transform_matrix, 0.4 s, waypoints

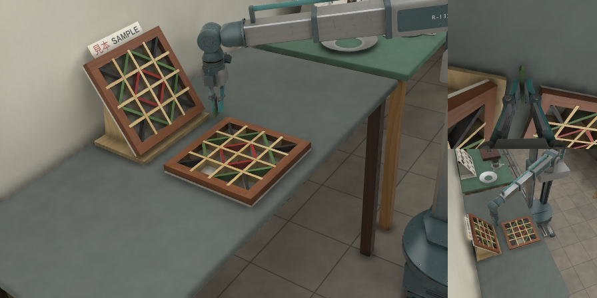R 439 -697 45, 0 0 -100, -27 96 0, 7. Camera 1592 309 910, -63 -54 -56, -61 79 -9
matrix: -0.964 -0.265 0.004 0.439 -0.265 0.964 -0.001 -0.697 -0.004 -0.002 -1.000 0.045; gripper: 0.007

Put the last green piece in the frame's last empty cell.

matrix: -0.899 -0.436 0.028 0.533 -0.436 0.900 0.017 -0.638 -0.032 0.003 -0.999 0.085; gripper: 0.000
